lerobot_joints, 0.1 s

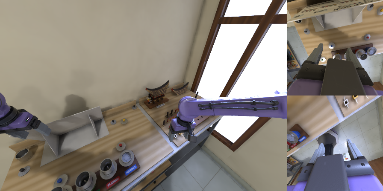R joints 164 41 18 129 -33 -70 63, 391 -242 246, 0 0 -100, 0 -100 0, 74. L joints 151 79 48 111 -42 -114 66, 463 391 339, 21 -1 -98, -1 -100 1, 78. Torso joints 763. Base. Camera 137 -15 715, 80 -14 -58, -18 -98 0
{"right_j1.pos": 164.5, "right_j2.pos": 41.0, "right_j3.pos": 17.9, "right_j4.pos": 128.9, "right_j5.pos": -33.2, "right_j6.pos": -70.0, "right_j7.pos": 62.7, "right_grip.pos": 78, "left_j1.pos": 151.5, "left_j2.pos": 79.1, "left_j3.pos": 47.6, "left_j4.pos": 110.5, "left_j5.pos": -41.8, "left_j6.pos": -113.9, "left_j7.pos": 65.8, "left_grip.pos": 83, "t1.pos": 762.7, "forward.pos": 0.0, "left.pos": 0.0, "turn_left.pos": 0.0}

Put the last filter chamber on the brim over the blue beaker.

{"right_j1.pos": 164.4, "right_j2.pos": 40.9, "right_j3.pos": 18.0, "right_j4.pos": 128.9, "right_j5.pos": -33.2, "right_j6.pos": -70.1, "right_j7.pos": 62.7, "right_grip.pos": 78, "left_j1.pos": 149.9, "left_j2.pos": 82.0, "left_j3.pos": 48.0, "left_j4.pos": 99.8, "left_j5.pos": -47.2, "left_j6.pos": -111.0, "left_j7.pos": 49.1, "left_grip.pos": 83, "t1.pos": 762.7, "forward.pos": 0.0, "left.pos": 0.0, "turn_left.pos": 0.0}
